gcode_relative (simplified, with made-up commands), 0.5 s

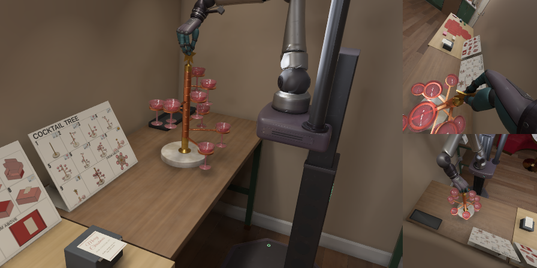R 502 10 492, -1 1 -100, 30 96 1, 0, tips 15 39 124, 22 51 126, 9 52 124, -10 40 58, -21 40 53. Base. Camera -151 1326 775, 37 -84 -41, -90 -42 6

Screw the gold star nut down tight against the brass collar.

G91 G1 X0.1 Y-0.6 Z1.1 A-0.2 B0.1 C-20.1 S0.0
M100 (middle) -0.5 -0.9 -0.2
M100 (ring) -0.8 1.3 -1.8
M100 (little) -0.4 1.0 -0.7
